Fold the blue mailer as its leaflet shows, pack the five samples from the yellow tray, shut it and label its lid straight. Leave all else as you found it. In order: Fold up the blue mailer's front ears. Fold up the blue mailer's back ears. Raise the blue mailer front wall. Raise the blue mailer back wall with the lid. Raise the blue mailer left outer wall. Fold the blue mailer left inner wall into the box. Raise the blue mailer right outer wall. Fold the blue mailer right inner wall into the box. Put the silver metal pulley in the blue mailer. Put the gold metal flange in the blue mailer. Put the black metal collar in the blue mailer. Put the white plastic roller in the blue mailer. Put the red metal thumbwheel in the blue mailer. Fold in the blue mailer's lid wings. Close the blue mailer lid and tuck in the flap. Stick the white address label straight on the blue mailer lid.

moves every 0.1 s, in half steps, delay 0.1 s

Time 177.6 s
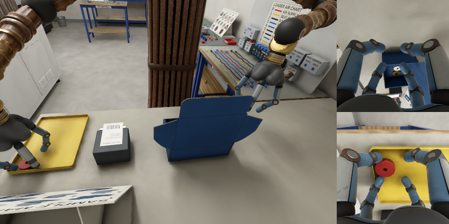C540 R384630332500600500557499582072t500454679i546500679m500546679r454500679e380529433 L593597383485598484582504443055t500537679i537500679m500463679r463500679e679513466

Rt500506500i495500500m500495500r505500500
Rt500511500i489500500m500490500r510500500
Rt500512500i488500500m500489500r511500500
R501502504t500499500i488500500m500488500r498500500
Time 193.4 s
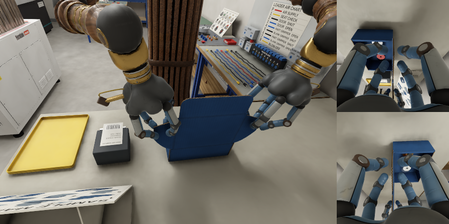C540 R502586334528596506557478579035t500473679i528500679m500528679r470500679e419523415 L580587348471596497579522443035t500527679i528500679m500473679r472500679e649508442

Rt500506500i494500500m500495500r505500500 Lt500495500i494500500m500506500r506500500
Rt500506500i494500500m500494500r505500500 Lt500495500i494500500m500506500r506500500
Rt500506500i494500500m500494500r505500500 Lt500495500i494500500m500506500r506500500
Rt500506500i494500500m500494500r505500500 Lt500495499i494500499m500507499r506500499
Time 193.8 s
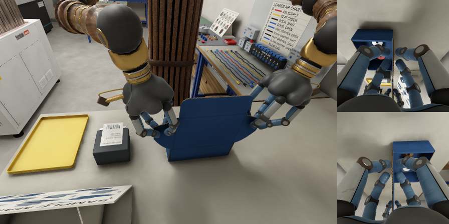C540 R502587334528596506557478579023t500480679i522500679m500523679r476500679e419523415 L580587347471596497579522443022t500521679i521500679m500480680r478500679e649508442

Rt500506500i494500500m500494500r505500500 Lt500495499i494500499m500507499r506500499
Rt500506500i494500500m500494500r505500500 Lt500495500i494500500m500507500r506500500
Rt500506499i494500499m500494499r505500499 Li495500500m500501499r505500500
Rt500501499i493500499m500493499r506500500 Lt500501500i495500500m500500499r505500500
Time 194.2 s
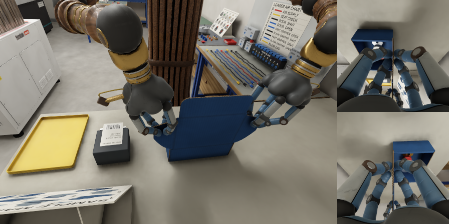C540 R502587334528596506557478579010t500486680i516500680m500516680r481500679e419523415 L580587348471596497579522443010t500516679i515500679m500486680r485500679e649508442

Ri499500499m500499499r505500500 Lt500499499i497500498m500505498r502500499
Rm500499499r505500500 Lt500491495i487500492m500516492r512499493
Rt500503499i496500498m500496498r501500499 Lt500483491i477501485m500526485r522499485
Rt500510495i485500492m499485493r511500493 Lt500480488i471500480m499531479r528499480
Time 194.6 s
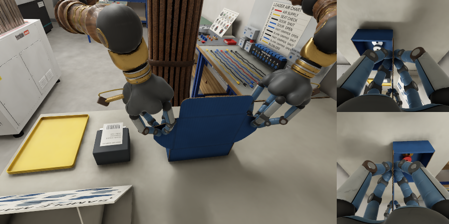C540 R502587334528596506557478579009t500486680i515500680m501514680r486500680e419523415 L580587348471596497579522443008t500515679i512500679m500487679r487501679e649508442

Rt500517490i474499485m499475485r521500486
Rt500521486i469499479m499469479r528500481
Rr526501482
Li473501480r526498482
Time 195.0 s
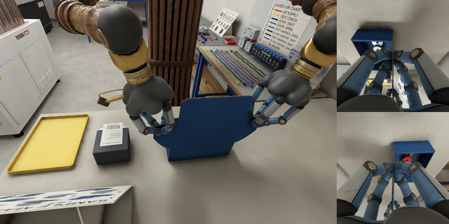C540 R502587334528596506557478579003t500489678i511501679m500511679r489499677e419523415 L580587347471596498579522443004t500512678i511500678m500489679r489501678e649508442

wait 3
L500496504
R500496504 L502496506
hold
L501496504
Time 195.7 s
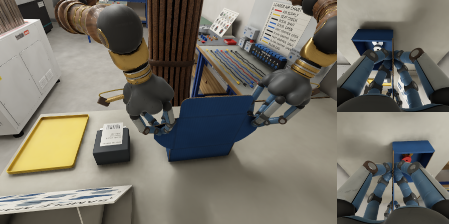C540 R502587335528596506557478579003t500489678i511501679m500511679r489499677e419523415 L580587348471596497579522443004t500512678i511500678m500489679r489501678e649508442

R499496503
Ri471498480m500471480r525502483
R499496503500502500500
R499496509500508500500 L498496507498492501500
R499496515497520499500 L497496514497482499500
R499496526495538498500 L494496524496466500500
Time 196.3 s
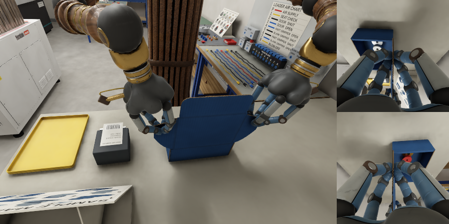C540 R502587335529596505560478577003t500489678i511501679m501511679r489499677e419523415 L580587348471596496581522446004t500512678i511500678m500489679r489501678e650508443

R500498534495552498500 L490496530494452500500m499528481r526497482
R503498537493558498500 L485498534494444500500e525506527
R506500538493562498500i471498480r524503483 L484500532494442500500
R510502537494564496500e484538532 L481502529494440500500
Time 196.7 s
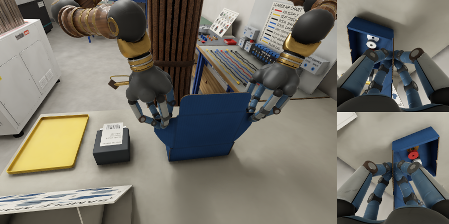C540 R502586341528595488585481548003t500488679i511500679m501511679r489499677e410531423 L578586354476595482596520478004t500512678i511500678m501489679r489501678e657509450

R515504533493564494500 L478502527493440503500
R516504532493564494500 L478502526493442503500
R520504531495564493500 L474502523493442505500
R521502528495564493500 L474502521493440505500
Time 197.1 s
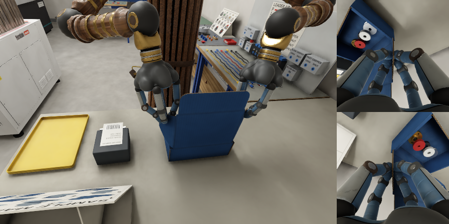C540 R505587347522593471597478503003t500489678i511500679m501511679r489500677e408541431 L574587359486594468596521520004t500512678i511500678m501489679r489501678e659513454

R523504526495562491500 L473502519493440505500e472536487
R526504522493562492500 L471502515491440505500e466536483
R527506520493562492500 L470504511491440505500
R523508521489558489500 L471504509491442505500
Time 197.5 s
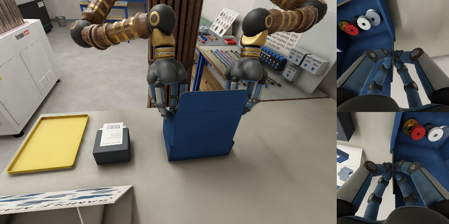C540 R509588352511591459587471459003t500489678i511500679m501511679r489500677e415551435 L569588362499591459576527559004t500512678i511500678m501489679r489501678e655520453

R520512525485548489500 L472504511489444506500t500482488r525496482
R510520533475534490500e515550546 L474508516484452504500
R504530539467520491500e494556569 L480512520477464502500
R498538541461508493500e480560589 L485518527470476501500e487540516
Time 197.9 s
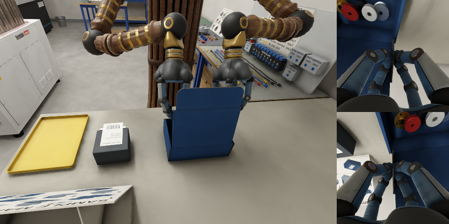C540 R512590356504583444567456440003t500489678i511501679m501511679r489500677e422561442 L564590364512587453548537580004t500512678i511500678m501489679r489501678e646531450

R494542541458500497500e471554599 L489524534464486496500
R492544535459494498500e461540594 L494528534461496493500
R492544531460490500500t501519488i472496481m499470479r523503484e457522578 L496530534462502491500
R492540524461490504500 L499530530463506488500
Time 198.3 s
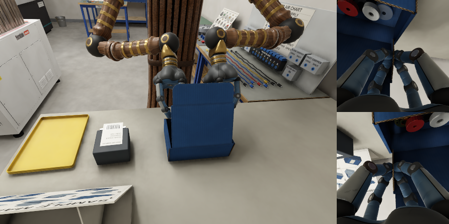C540 R510597363508562422565437457003t500489678i511501679m501512679r489500677e415572462 L562595370518571432543556571004t500513678i511500678m501489679r489501677e645540456

R493536520466490506500 L502530527465510487500
R496526512481492505500 L502528523469510486500
R498512505493496503500 L503522518474508487500
Rt501519487m499470478 L501512513484506491500
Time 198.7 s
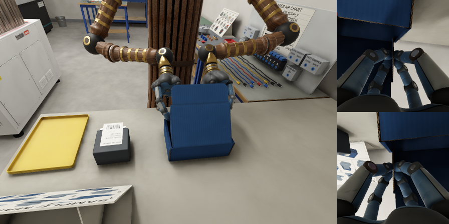C540 R510602366512546412569432474003t500489678i511501679m501511679r489500677e407573472 L562602374519548415554567550003t500512677i511500678m501489679r489501678e647545463

Rt501519487
Rt501519487 L499500503
Rt501519487i471496480
Rt501519487
Rt501519487
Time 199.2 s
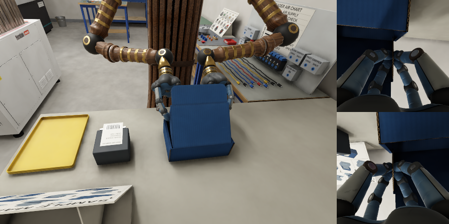C540 R510602366512546412569432474003t500489678i511500679m501511679r489500677e407573472 L562602375518547413556567548003t500512677i511499678m501489679r489501678e647545463

R498500501t502519487
Rt502519487
Rt502519488
R500500500t502519488
Rt502519488
Rt502519487m498470478
Rt502519489i473497482m498471480r522504486 Lt501482489i472502481m498529481r525495483
Rt501509495i486498492m499485491r511502494 Lt501480487i470502478m498532477r528495480
Rt500499500i499500500m501500500r501500500 Lt501480486i469502477
R499498503i501500500m500501500r499500500 Lt501480486m498533476r529495479
R499498503498500501500t500498499i501500499m500501499r498500499 Lt501480486m498532476
R499498503498498501500t500499499i501500499m499501499r498501499
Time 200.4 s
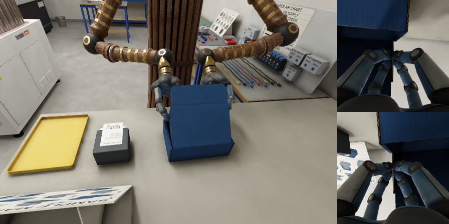C540 R509602366512546412569432474007t500487679i513501680m502513680r488499678e407573472 L562602375518547413556567548003t500512677i511500678m501489679r489501678e647545463

R500496504t500497499i502500499m499503499r497501499
R495480521499498503500t500492500i508499500m499509500r491501501 Lt501480487
R491456544497496503500t500494500i505499500m499506500r494500501
R488438560501492502500t500499500i496499500m499496500r502500501
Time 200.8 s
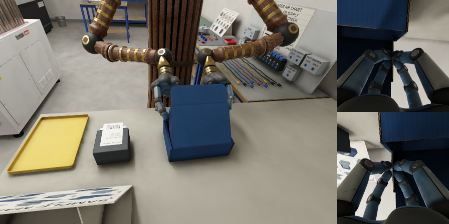C540 R509601367512545412570433475014t500482678i516501678m501516679r484500677e405572472 L562602375518547413556567548003t500512677i511500678m501489679r489501678e647545463

R489432566510490503500t500500501i496500500m499496500r503500501
R491428566520488503500t500499501i495500500m500495500r504500501
R496428563530486501500i495500500m500494500r505500500
R507430547537486501500t500499500i495500500r505500500
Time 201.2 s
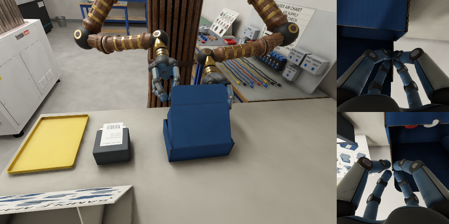C540 R507587381518551416573436476017t500479679i515500679m500515679r483500679e396566472 L562602375519546413556567548003t500512677i511500678m501489679r489501678e647545463

R524434525541488502500i494500500m500494500r506500500
R534440506544490503500i494500499m500493499r506500499e556484406 Lt501480487i469503477r529494479
R542450493543492501500r507500499e566476398 Lt501480487
R545456483540494500500t500507497i490501494m500489494r510501494e561456389 Lt501480487
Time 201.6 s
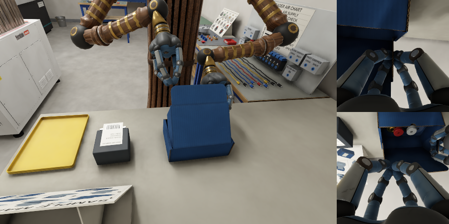C540 R511574388524574437576445466014t500478679i511499680m500512681r488499680e401562458 L562602375519547413556567548003t500512677i511500678m501489679r489501678e647545463

R545458479539496500500t500502500i495501499m500495498r504501499e548430384 Lt501480487
R548460473544496503500t500505500i496502499r505502499e556422387 Lt501480487
R554466469552496502500t500503501e575432399 Lt501480487
R555488471552498502500t500505500e568432414 Lt501480487m497532476
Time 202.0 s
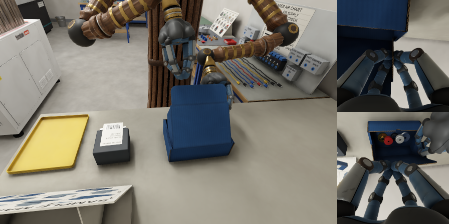C540 R521566384524590464579460453010t500481679i509498681m500511681r490498680e414549434 L562602375519547413556567548003t500512677i511500678m501489679r489501678e647545463

R547512476546498504500t500506500e546424429 Lt501480487
R529524487529500504500t500506499e519438454 Lt501480487
R511530500t500507499r504501498e499474485 L499498503497500499500t501482488i471503479m498530479r526497481
R500532511497500497500t500508499i496500498e488508509 L499498503t501492495i486501492m499514492r512497493
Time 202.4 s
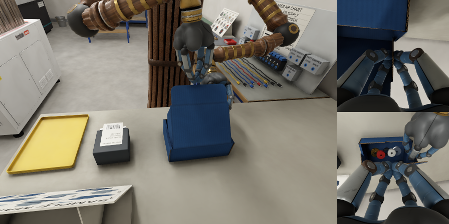C540 R531567380521598496580480443007t500486680i510499681m500512682r490499681e425534419 L562602375518547413556567548003t500512677i511500678m501489679r489500678e647545463

R495532515490500497500m500494497r504500498 Lt500501500i500499500m499500500r499500500
R496522512t500506496i491499495m500489494r508499495 L499496503i501500500m500499500
R498510505496500500500t500508494i485499495m500483494r515499495 Lt500501500i501500500m500498500r498499500
Ri484500495m500482494 L501496502499502498500t500501499i501500499m499498499r498499499
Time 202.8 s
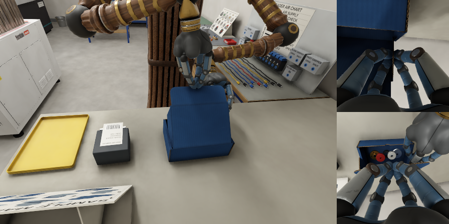C540 R531573382522597492580478444005t500488681i510500681m500513682r490501681e422536421 L562602375519546413556567548007t500515678i513500679m501488680r487502678e647545463

L500496504t500502499i503500499m499497499r496499499
L498478522499502498500t500507499i507500499m499490499r492498500e509486496
Rr514501493 L498454546499504496500t500503500i502500500m499496500r497498501
R498504501500500500500 L517448551507510495500i497500501m499503501r501499502
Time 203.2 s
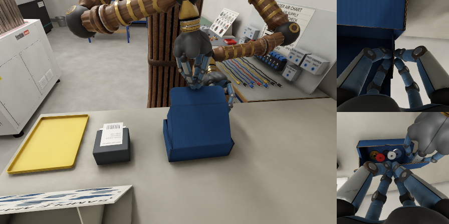C540 R531573382522597492580477444005t500486681i509499683m500511684r491499683e422537421 L563600377518545413558567547014t500519678i516500678m501485678r484501677e648544463

R500504504t500510495i488501490m500485489r512500490 L547456544522514496500t500501501i497500501m498502502r503500501
L571468529535516497500i495500500m497503501r505500500
Ri487501493m500484492r513500493 L580482514546520498500i494500500m498505500r506500500e590414556
Ri485501495r515500495 L570490497550526496500t500501500m499506500e571434559
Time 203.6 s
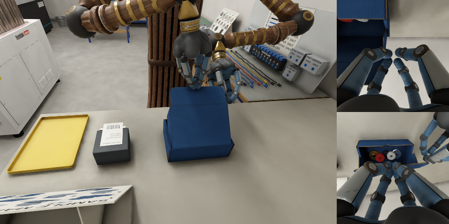C540 R531573382523597492580477444004t500487680i509499682m500511682r491500682e422537421 L571592386511557418565558549016t500521679i515500679m501486679r484500679e662530468

L548490480547530495500i494500500m500506500r506500500e541446529
L533488464546530491500i494500499m500506499r507500499e518454495
Rm500483492 L522486451545534489500t500498500i496499498m500505498r504500498e496464467
Rr514501493 L515486443545536489500t500489495i482499489m500518489r517499489e478476446
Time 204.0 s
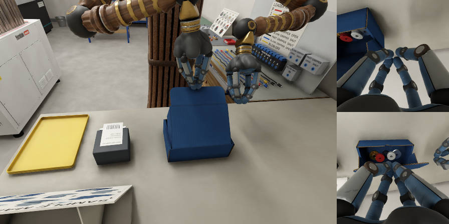C540 R531574382522597492580477444005t500487681i509499683m500511684r492499683e422537421 L583591383501581442578536551014t500522679i511501681m500489681r488501681e672518475

L511488438547538489500t500496500i495499498m500505498r506499498e462478427
L509490434549542488500t500497501e447458405
L502492433543546490500t500498502e438446399
L493496432535548495500t500495501
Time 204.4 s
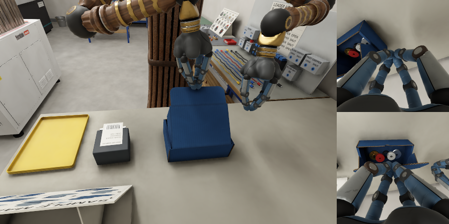C540 R531574382522597492580477444005t500487681i509499683m501511684r492499683e422537421 L586590371496597475593513534009t500518679i509502680m500489681r490502680e665511460

L484504429524550502500t500494499i497498498m500505497r503499498
L477512428515554507500t500493499
L469520428507558512500t500492499
L462526427500558517500i496500498
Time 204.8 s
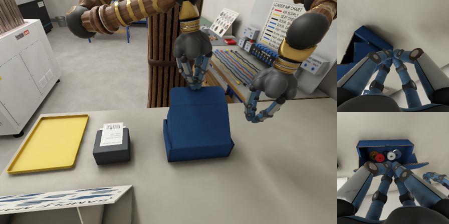C540 R531574382522597492580477444005t500487681i509499683m501511684r492499683e422537421 L583591355490599498599510498007t500515680i510501681m500488682r490501680e650506442

L454532430497554520500t500494497i495500497m500507496r505500497
L447534434496550519500t500493496i491501496m500511495r509501496e399524448
L442538447495542515500e393522449
L435540458494532513500i492501496m500511495r508501496e395522459
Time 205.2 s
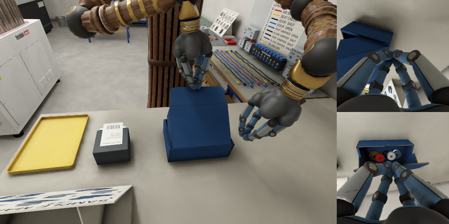C540 R531574382522597492580477444005t500487681i509499683m501511684r492499683e422537421 L573598340476597507588525459005t500512681i510500680m500488682r490500680e630512431

L428546474495520508500e400522467
L422546487m500510494
L422544497497502499500t500494496
L429542505
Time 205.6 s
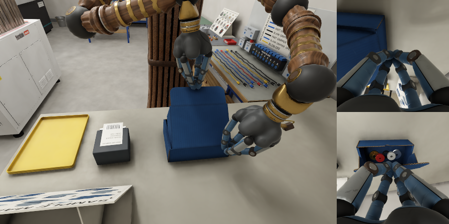C540 R531574382522597492580477444005t500487681i509499683m501511684r492499683e422537421 L557607332470595510577530444005t500512681i510500681m500488682r490500681e610516423

L440532512497500499500i493501496
L453522516t500494497r507501496
L464514522i493502496m501509495
L471508526
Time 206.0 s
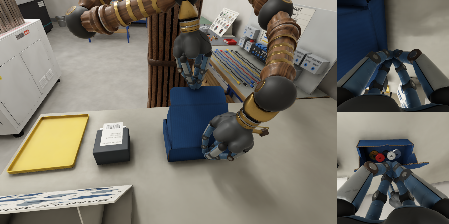C540 R531574382523597492580477444005t500487681i509499683m501511684r492499683e422537421 L544615334471595510577530444005t500513680i509500680m500488681r491500680e600520422

L484502519
L492502512t500494496i494500496r506501496
Li495499496
hold
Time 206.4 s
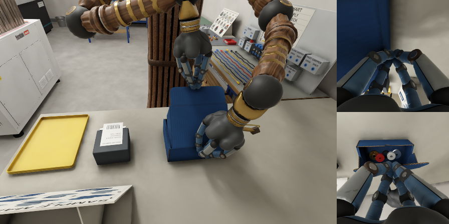C540 R531574382522597492580477444005t500486681i509499683m501511684r492499683e422537421 L540616336471595509577529444006t500514681i509503680m500489681r491501680e602521423

Lt500494497
R499504503496500500500 Lt500494497i496498497m501507496
R498510507489502498500
R498518511480504497500 Li496497497
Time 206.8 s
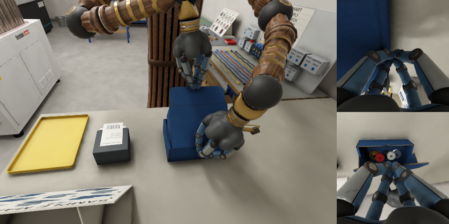C540 R531574382523597491580476445005t500487681i509499683m501511684r492499683e422537421 L540616336471595509577529443006t500515680i509503679m501489680r491502680e602521423

R496528519471504496500 Lt500495497
R497534520464502495500 Li497497497
R498538518459502494500e466538547
R497540514457504495500 Lt500495497i497496498
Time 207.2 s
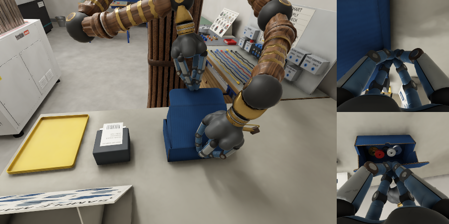C540 R530578386526593473578463450005t500486681i509498683m501511684r492499683e416544429 L540615336471595509577529443006t500515680i509503679m501489680r491502680e601521423

R498542511457502495500i484502493m499483492r515501493 Lr506501497
R499544509455502494500t500511494i483502491m499482491r516501492 Lt500496497i498496498m500506496
R498544507455502494500t500512493i481502490m499480490r518501491 Li498495498
R498544505455500494500t500510494i486502492m499484490r514500492e474532557
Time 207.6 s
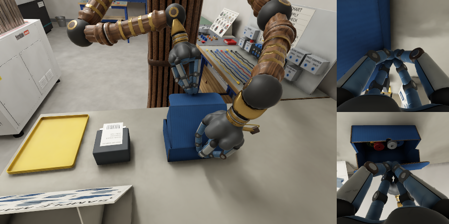C540 R530586389529578445576446463005t500486681i508498683m501511684r492500683e409553441 L540615336471595509577529443006t500515680i508503678m501489680r491502680e601521423

R500542504455500494500t500510495m499483492r514500493e477528552 Lr505500497
R499542503457500493500 Lt500496498e496498500
R500542500457500493500i487501493m499483491 Li499495499
R500542496459500494500t500511494i488501490m499483488r512500490 Lt500497498
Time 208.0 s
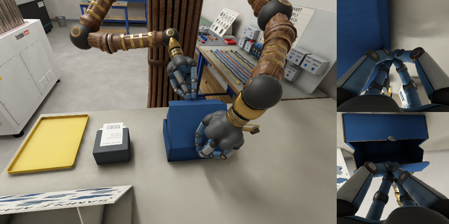C540 R530594389532555423572433483006t500487681i508499683m501512685r492500683e404560452 L540615336471595509577529443007t500515679i508502678m500489680r491502679e601521423

R502540493462500495500i487501490r513500490
R503538490468500495500t500512493i485501488m499481487r515500488 Lm500506497
R503536486480500497500t500512493i483501489m499479488r517500489
R505530479494498500500t500509495i484500494m499480492r516499494
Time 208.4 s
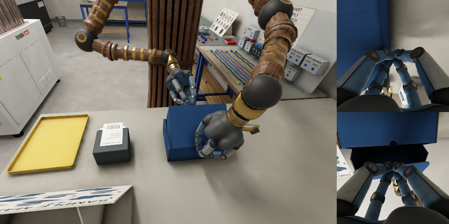C540 R530602387534530411570428502005t500488680i509500681m501512682r492501681e404566461 L540615336471595509577529444007t500516679i509502678m500489680r491502679e601520422

R505526474507498502500t500508496i485500495m499482493r514499495 Lt500497498i499494499
R502518467522500502500t500506497i488500496m499484494r511499496
R503512463536502504500t500502498i497500497m499493495r503499497e508474454 Lm499506497
R504504477534500504500t500498498i504500495m499505497r493499497e506472455 Li500494499
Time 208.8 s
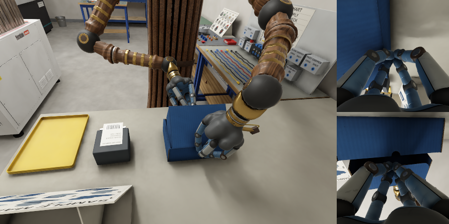C540 R531608381534534412570429499006t500487680i509500683m501513684r492501683e406566459 L540615336471595509577529444007t500516679i508502678m500489680r491502679e601520422

R503500501523498504500t500497498i510501498m499505496r493500496e500480472
R498498511511500502500t500498499i511501500r493500497 Li500495499
Ri505500499m499503497 Lm499505497
hold
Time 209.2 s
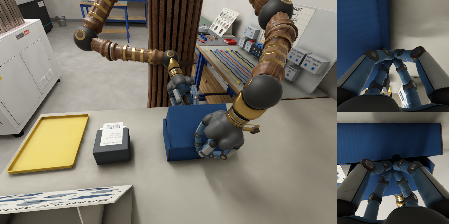C540 R532609379533550420572432487012t500484679i516500680m501515680r487500678e406562454 L540615336471595510577529444007t500515678i509502677m500489680r491502679e601520422

Rm499501498r497500501
Rr496500502
Rm500500501
Rr495500502
hold
Rr495500502
